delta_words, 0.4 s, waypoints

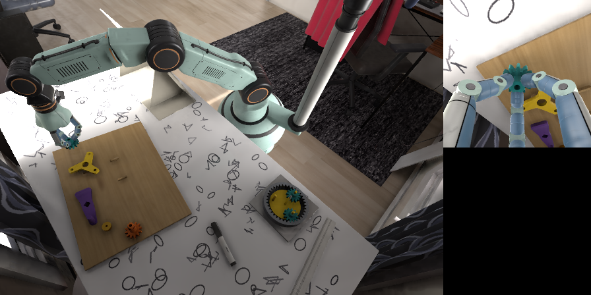R -452 679 502, 0 100 0, 92 0 -39, 14, tips 0 -14 146, 13 7 145, -14 8 146. Base. Camera 753, 7 80 59, 100 -9 0

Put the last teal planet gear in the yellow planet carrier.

R right 60 up 33 near 12 tipaway 0 close 14t500512494i487494494m514491491 B500500500
